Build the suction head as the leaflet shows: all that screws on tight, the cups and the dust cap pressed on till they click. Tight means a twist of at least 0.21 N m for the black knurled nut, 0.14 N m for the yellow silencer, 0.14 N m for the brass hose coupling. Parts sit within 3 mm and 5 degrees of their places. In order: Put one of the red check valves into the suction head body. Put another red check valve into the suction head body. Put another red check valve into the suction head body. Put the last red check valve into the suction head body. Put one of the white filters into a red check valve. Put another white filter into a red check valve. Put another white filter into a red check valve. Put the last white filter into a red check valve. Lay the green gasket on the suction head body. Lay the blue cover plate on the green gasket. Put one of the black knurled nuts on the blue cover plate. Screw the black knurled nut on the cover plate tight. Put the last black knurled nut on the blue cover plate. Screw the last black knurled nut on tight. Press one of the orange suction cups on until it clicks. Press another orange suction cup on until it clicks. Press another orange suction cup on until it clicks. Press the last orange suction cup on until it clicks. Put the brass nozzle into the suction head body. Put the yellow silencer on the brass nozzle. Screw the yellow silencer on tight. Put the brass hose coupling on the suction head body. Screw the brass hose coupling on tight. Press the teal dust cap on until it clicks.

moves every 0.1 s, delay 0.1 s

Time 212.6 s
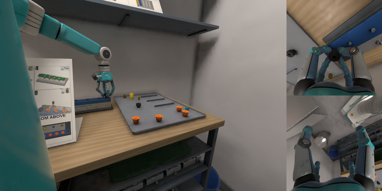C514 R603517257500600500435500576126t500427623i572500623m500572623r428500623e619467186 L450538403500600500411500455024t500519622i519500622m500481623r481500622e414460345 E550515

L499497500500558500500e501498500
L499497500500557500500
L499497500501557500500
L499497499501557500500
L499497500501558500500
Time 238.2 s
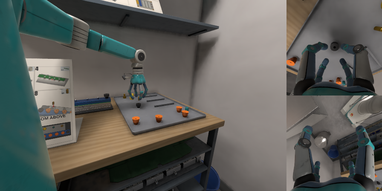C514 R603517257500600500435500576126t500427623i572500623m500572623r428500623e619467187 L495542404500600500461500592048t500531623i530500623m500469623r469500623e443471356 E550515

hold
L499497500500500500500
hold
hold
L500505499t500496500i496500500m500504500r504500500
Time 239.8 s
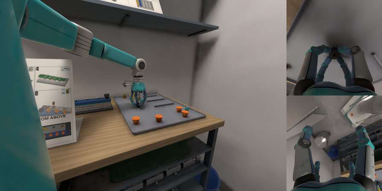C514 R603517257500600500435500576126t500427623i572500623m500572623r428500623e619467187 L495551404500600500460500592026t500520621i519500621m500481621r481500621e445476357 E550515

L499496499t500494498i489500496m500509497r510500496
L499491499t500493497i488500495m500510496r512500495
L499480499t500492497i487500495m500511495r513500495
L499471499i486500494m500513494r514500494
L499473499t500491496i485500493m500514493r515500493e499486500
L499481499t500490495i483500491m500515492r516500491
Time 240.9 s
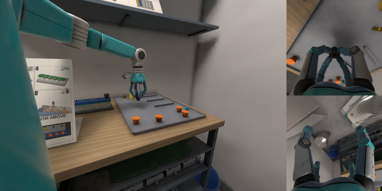C514 R603517257500600500435500576126t500427623i572500623m500572623r428500623e619467187 L495540404500600500460500592014t500515619i512500618m500488618r488500618e443470356 E550515

L497488499500497500500i496500500m500505499r504500500
L492478498500494500500t500509506i511500508m500490507r489500508
L479471494501491499500t500507504i507500505m500493504r493500505
L466469491501488499500t500498500i496500498m500505498r504500498
L455476488501486499500t500502501i502500501m500498501r498500501
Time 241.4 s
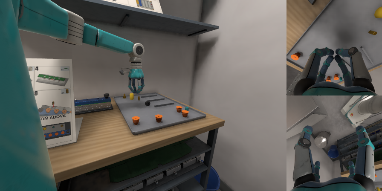C514 R603517257500600500435500576126t500427623i572500623m500572623r428500623e619467186 L491532403500600501453499588015t500515621i512500621m500487620r488500621e437466355 E550515

L450486487500486500500t500496499i494500498m500506498r507500498
L448494487500486500500t500503503i508500504m500494504r493500504
L447497487500486499500t500498499i498500499m500502499r502500499
L447498486500486499500t500503502i507500503m500494503r493500503
L447498486500486500500
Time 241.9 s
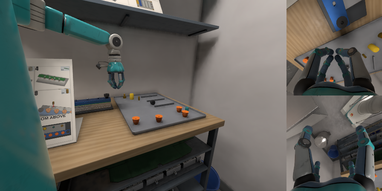C514 R603517257500600500435500576126t500427623i572500623m500572623r428500623e619467187 L464526396501600502431499572013t500514622i511500621m500488621r489500621e414457344 E550515

L448499486500486500500
L448499486501486499500
L447498487501486499500e475488470
L447498487500486499500e478491471
L448498487500486499500
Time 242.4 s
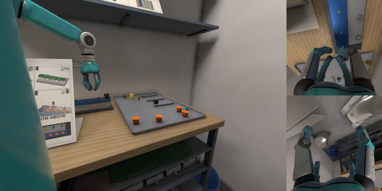C514 R603517257500600500435500576126t500427623i572500623m500572623r428500623e619467187 L436526389501600504414499551019t500516623i516500623m500484623r484500623e398449328 E550515

L447499486500486499500
L448498486500486499500
L448498487500486499500
L450499488500487499500
L454499488500488500500
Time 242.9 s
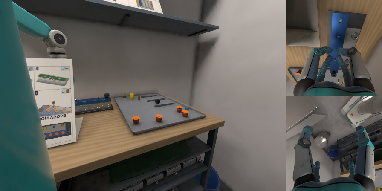C514 R603517257500600500435500576126t500427623i572500623m500572623r428500623e619467187 L407525381503600504403501526019t500516623i516500623m500484623r484500623e390444314 E550515

L466500491500491500500
L480502495500494500500
L491501498
hold
hold
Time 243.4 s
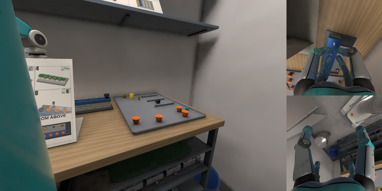C514 R603517257500600500435500576126t500427623i572500623m500572623r428500623e619467187 L391526377502600505401502512019t500516623i516500623m500484623r484500623e388443308 E550515

hold
L510497503502497500500
L522496506503493501500t500503500i503500500m500497500r496500500
L534496510504489502500
L540497513505487502500
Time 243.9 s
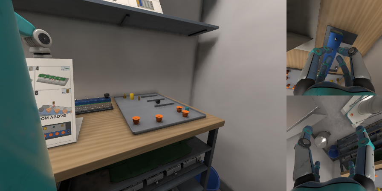C514 R603517257500600500435500576126t500427623i572500623m500572623r428500623e619467187 L398526379501600508400500504021t500518623i517500623m500483623r483500623e388442309 E550515

L533498511505489502500
L520498507503493501500
L509498503
hold
hold
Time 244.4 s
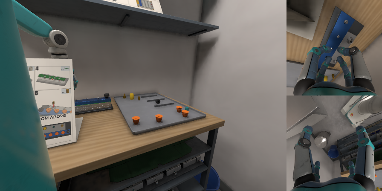C514 R603517257500600500435500576126t500427623i572500623m500572623r428500623e619467187 L410525384497599513400498490025t500519623i519500623m500481623r481500623e392441314 E550515

hold
B504500500
B516500500
B529500500
B535500500
B531500500
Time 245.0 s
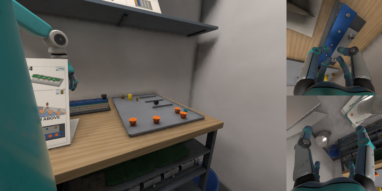C514 R603516257500600500435500576126t500427623i572500623m500572623r428500623e620467187 L410525384497599514400498491025t500519623i519500623m500481623r481500623e392441315 E550515

B519500500
hold
hold
hold
hold
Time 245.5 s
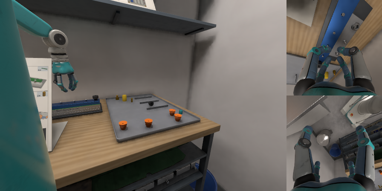C514 R603516257500600500435500576126t500427623i572500623m500572623r428500623e620467187 L410525384497599514400498491025t500519623i519500623m500481623r481500623e392441314 E550515

hold
hold
hold
hold
R500499500 L502499501
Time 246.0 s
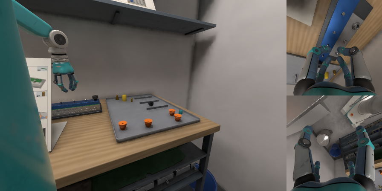C514 R603517257500600500435500576126t500427623i572500623m500572623r428500623e620467187 L410525384497599513400498491025t500519623i519500623m500481623r481500623e392441314 E550515

L510499504502497500500
L521498508503492501500t500503500i503500500m500497500r497500500
L536498513505488501500
L547499518507485501500t500504500i505500500m500495500r496500500
L550499520508484501500
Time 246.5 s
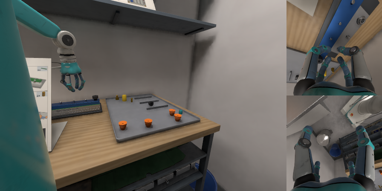C514 R603517257500600500435500576126t500427623i572500623m500572623r428500623e619467187 L420525388494598517402498480028t500521623i521500623m500479623r479500623e394442319 E550515

L550498521509483500500t500504500i504500500m500496500r496500500
L549498521509483500500
L550498520509484500500t500504500i504500500m500496500r496500500
L551498519510484499500t500502500
L550498518510484498500t500503500i504500500m500496500r496500500
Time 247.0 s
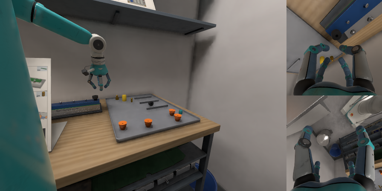C514 R603517257500600500435500576126t500427623i572500623m500572623r428500623e619467187 L447526400485594529413501451039t500526623i526500623m500474623r474500623e405452336 E550515

L550498517510484498500
L551499515510484498500t500504500i504500500m500496500r496500500e541521526
L552499513510485497500
L553498512511485497500t500504500i504500500m500496500r497500500
L552499509511485497500
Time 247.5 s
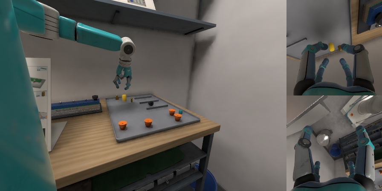C514 R603517257500600500435500576126t500427623i572500623m500572623r428500623e619467186 L475526409477588541431515429048t500531623i531500623m500469623r469500623e425465352 E550515

L553500506511486497500t500503500i503500500m500497500r497500500
L553503502511486497500r497500500
L550508500512486496500t500504500i504500500m500496500r496500500
L542519498512488496500t500503500
L531528497510489496500
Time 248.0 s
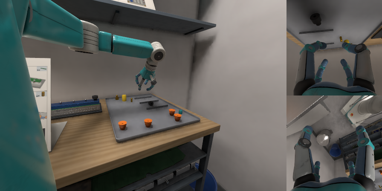C514 R603517257500600500435500576126t500427623i572500623m500572623r428500623e619467187 L504528413469580552454535418057t500535623i535500623m500465623r465500623e454476357 E550515

L517527498507492497500
L506520499505495498500r499500500
L500509499503498498500
Le500498501
hold
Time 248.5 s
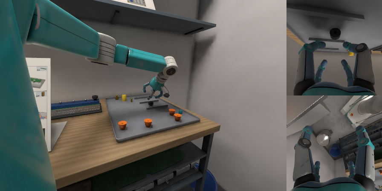C514 R603517257500600500435500576126t500427623i572500623m500572623r428500623e619467186 L514539413465574557467547418061t500537623i537500623m500463623r463500623e466484355 E550515

L500498499
L500499499500500500500r501500500
L499504500t500496499i494500499m500506499r506500499
L497509500500499500500t500498500i498500500m500502500r502500500
L497512500t500496499i495500499m500505499r505500499
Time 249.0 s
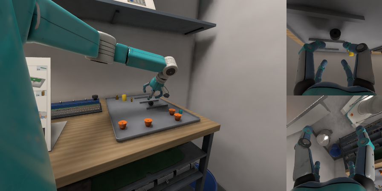C514 R603516257500600500435500576126t500427623i572500623m500572623r428500623e619466187 L513540413465574557467547418059t500537623i536500623m500464623r464500623e466483356 E550515

L497512500500499500500t500500501i501500501m500499501r499500501
L498510500
L499508500
L499507499t500501500i501500500r499500500
L499506499
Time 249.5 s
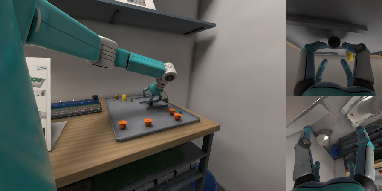C514 R603516257500600500435500576126t500427623i572500623m500572623r428500623e619466187 L513546413465574557468547418057t500535623i535500623m500465623r465500624e467487355 E550515

hold
hold
Lt500495500i496500500m500505500r505500500
L500499500i495500500m500506500
Lt500495500i495500500r505500500
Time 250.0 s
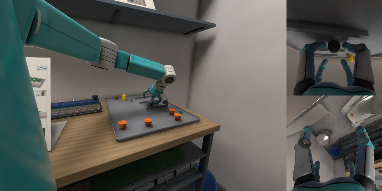C514 R603516257500600500435500576126t500427623i572500623m500572623r428500623e619466187 L512548413465574557468547418056t500535623i535500623m500466623r466500623e467488355 E550515

Lt500495500i495500500m500506500r506500500
Lt500498500i497500500m500502500r502500500
Lt500496498i494500498m500507498r506500498
Lt500495499i493500498m500507498r507500498
L499499499t500495499i493500498m500507498
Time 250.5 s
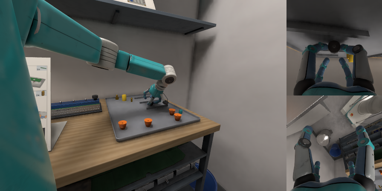C514 R603516257500600500435500576126t500427623i572500623m500572623r428500623e619466187 L513549413465574557468547418042t500528623i529500623m500473623r473500623e468488355 E550515

hold
hold
L499499499
hold
hold
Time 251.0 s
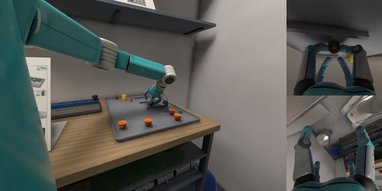C514 R603516257500600500435500576126t500427623i572500623m500572623r428500623e619466187 L513549413465574557468547418034t500527623i528500623m500480621r479500622e467488355 E550515

L499498500
hold
L499496500
L500494499
L500490499
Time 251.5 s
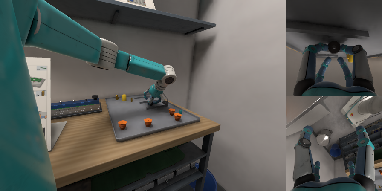C514 R603516257500600500435500576126t500427623i572500623m500572623r428500623e619466187 L512549413465574557468547418034t500527623i528500623m500480621r479500621e467488355 E550515

L499487499
L499482499
L500479499
L500481500
L499485500
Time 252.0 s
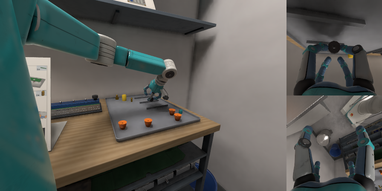C514 R603516257500600500435500576126t500427623i572500623m500572623r428500623e619466187 L513541413465574557468547418034t500527623i528500623m500480621r479500621e466485355 E550515

hold
L499496499
hold
hold
L498490499496503501500
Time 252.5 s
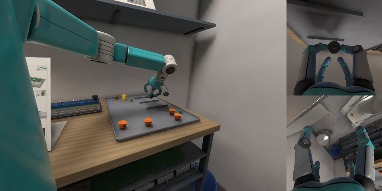C514 R603516257500600500435500576126t500427623i572500623m500572623r428500623e619466187 L512538413465574557468547418034t500527623i528500623m500480621r479500621e465483356 E550515

L496482498491507503500
L493479495488510504500
L490479492487511504500
L487480489487512503500e482483503
L487484486487512503500
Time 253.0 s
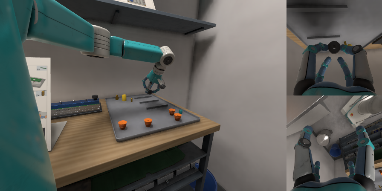C514 R603516257500600500435500576126t500427623i572500623m500572623r428500623e619466187 L510530411468581548455531417034t500527623i528500623m500480621r479500621e461478357 E550515

L488488482487512502500
L492491479487513502500i495501499m500499500
L496494477487513502500
L502496477487513501500
L506498477487513501500i495501499
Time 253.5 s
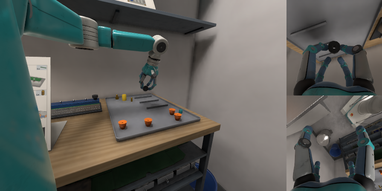C514 R603516257500600500435500576126t500427623i572500623m500572623r428500623e619466187 L506525400474591534434509425034t500527623i528500623m500479621r479500621e451472357 E550515

L508499478488513501500i495501499
L510501479488514500500i495501499
L510505480488514499500i495501499
L509509482488514498500
L507512483488514498500t500497499i495501499r499500500
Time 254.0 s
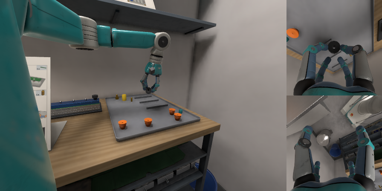C514 R603516257500600500435500576126t500427623i572500623m500572623r428500623e619466187 L511526388481597517417493444035t500527623i528500623m500479621r479500621e452472357 E550515

L505515486489514498500m500499500
L503518488489514497500i496501499
L502520490490514496500
L500521493490514496500i494501498m500501500r501500500
L499518496491512497500t500496499
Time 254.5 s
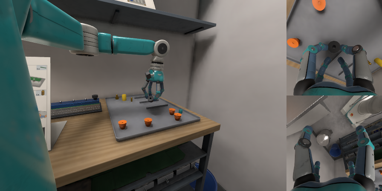C514 R603516257500600500435500576126t500427623i572500623m500572623r428500623e619466187 L514536381488599500405489471035t500527623i528500623m500478621r478500622e451478357 E550515

L499514498493510497500
L499507499
hold
L500498499500500500500t500497499i496500499m500499500r499500500
Lt500498499i497500499m500498501r498500501
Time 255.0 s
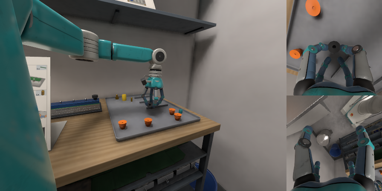C514 R603516257500600500435500576126t500427623i572500623m500572623r428500623e619466187 L514543380492599492401491486034t500527623i528500623m500479621r479500621e451481357 E550515

L499499500i498500499m500497501r497500501
L499503500499500500500i497500499r498500500e503500500
L499508499498500501500t500496498i494500498m500501499r501500499e506502500
L499512499497500502500t500496499m500503499r503500499
L500513500497500503500t500495499i492500498r503500499
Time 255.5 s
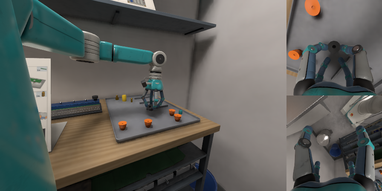C514 R603517257500600500435500576126t500427623i572500623m500572623r428500623e619467187 L514546380491599490402490486037t500527623i528500623m500477622r477500622e452483357 E550515

L500510500498500502500
L499507499
L499505500
L499503500500500500500t500496499i494500499r500500501
L500501501t500497499i495500499m500499501r499500501
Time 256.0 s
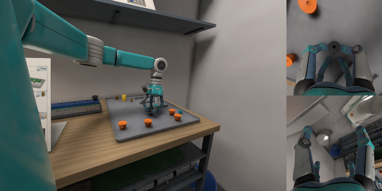C514 R603517257500600500435500576126t500427623i572500623m500572623r428500623e619467187 L514552380488598487402487487034t500527623i528500623m500480621r479500621e455486357 E550515

L501500502i496500499m500498501r498500501
L502500502t500498499i497500499r498500500
L501501502m500498501r497500501
L501501502m500499500r499500500
L501500502t500496499i494500498m500502499r502500499
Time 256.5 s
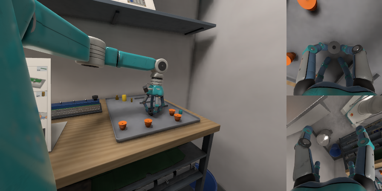C514 R603517257500600500435500576126t500427623i572500623m500572623r428500623e619467187 L515552381488598486402486487035t500527623i528500623m500478622r477500622e457487356 E550515

L502499503i493500499r503500499
L502499502500500500500t500496499m500503499r503500499
hold
Lm500501500
L499498500t500497499i494500498m500499500r499500500
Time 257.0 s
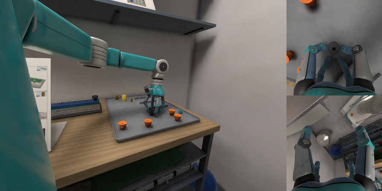C514 R603517257500600500435500576126t500427623i572500623m500572623r428500623e619467187 L516553382488598486402486487033t500526623i528500623m500480621r480500621e459487356 E550515

Lt500498500i496500499m500497501r498500501
Lr497500501
Li497500499m500497501r497500501
Lt500498499i498500499
Lt500499500i499500500m500501500r501500500
